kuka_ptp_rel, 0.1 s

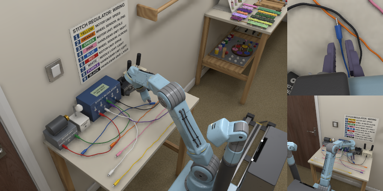R joints -5 27 -25 89 -38 90 90, 517 -166 897, -27 -31 -91, -75 66 0, 18. Torso joints 310. Base. Camera -134 749 1939, 44 -59 -67, -80 -59 -1

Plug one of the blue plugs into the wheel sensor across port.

PTP_REL {A1 0.07, A2 0.05, A3 0.01, A4 0.34, A5 0.19, A6 -0.52, A7 0.23}
